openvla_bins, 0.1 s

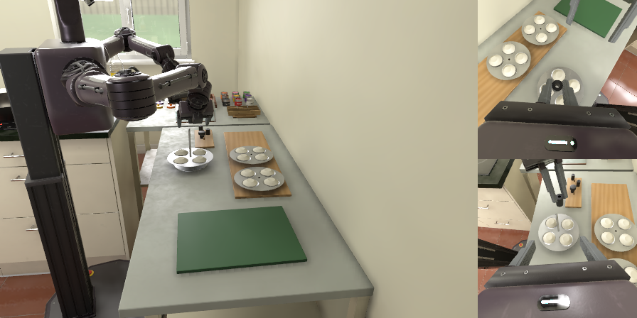R -164 -131 1232, -21 36 91, 96 -11 27, 90. L -194 -174 1369, 39 91 -13, -78 25 -57, 20. Base. Camera 1474, 1 -91 -42

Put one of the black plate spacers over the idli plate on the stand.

128 128 128 128 128 128 209 127 131 123 129 129 129 26 128 128 128
